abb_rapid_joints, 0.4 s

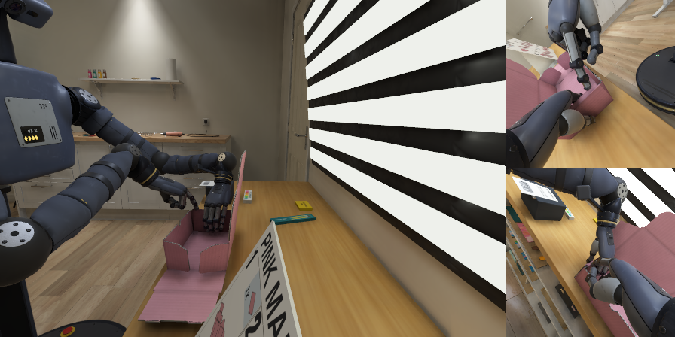R joints 47 16 -74 117 18 -86 58, 427 69 79, 5 5 -100, 90 44 6, 0, tips 33 77 94, 28 114 120, 5 40 64, -10 37 59, -22 38 54. L joints 42 24 -37 75 77 -89 -73, 532 129 20, 0 0 -100, 20 98 0, 13, tips 16 -54 122, 21 -82 124, 4 -82 124, -11 -84 121, -27 -91 109. Torso joints 656. Base. Camera 653 -605 376, 1 98 -22, 100 -1 2
T_ROB_R: MoveAbsJ [46.9,15.8,-74.0,116.5,17.9,-86.4,58.1], vmax, fine, tool0;
T_ROB_R: g_MoveTo 0.0;
T_ROB_R: Set_thumb [33.0,77.5,94.2];
T_ROB_R: Set_index [28.2,113.8,119.8];
T_ROB_R: Set_middle [5.2,39.8,63.7];
T_ROB_R: Set_ring [-10.0,37.1,59.2];
T_ROB_R: Set_little [-22.1,37.5,54.4];
T_ROB_L: MoveAbsJ [41.7,24.3,-37.1,75.0,76.8,-89.1,-73.1], vmax, fine, tool0;
T_ROB_L: g_MoveTo 13.0;
T_ROB_L: Set_thumb [16.0,-54.2,122.5];
T_ROB_L: Set_index [20.5,-82.2,124.1];
T_ROB_L: Set_middle [4.4,-82.2,124.0];
T_ROB_L: Set_ring [-11.3,-83.5,120.9];
T_ROB_L: Set_little [-27.2,-90.7,108.7];
Set_torso [655.9];
Set_base [0.0,0.0,0.0];

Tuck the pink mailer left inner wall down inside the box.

T_ROB_R: MoveAbsJ [46.9,15.4,-74.1,114.0,20.5,-87.5,57.1], vmax, fine, tool0;
T_ROB_R: Set_thumb [33.1,78.4,94.9];
T_ROB_R: Set_index [24.9,95.5,124.9];
T_ROB_R: Set_middle [5.2,39.8,63.6];
T_ROB_R: Set_ring [-9.7,37.1,59.5];
T_ROB_R: Set_little [-21.8,37.7,54.9];
T_ROB_L: MoveAbsJ [42.1,24.1,-37.1,74.2,76.9,-89.2,-73.5], vmax, fine, tool0;
T_ROB_L: g_MoveTo 9.8;
T_ROB_L: Set_thumb [16.7,-57.3,121.4];
T_ROB_L: Set_index [20.5,-82.1,123.8];
T_ROB_L: Set_middle [4.7,-82.6,123.6];
T_ROB_L: Set_ring [-11.3,-83.7,120.9];
T_ROB_L: Set_little [-27.5,-92.4,108.5];
Set_torso [655.0];
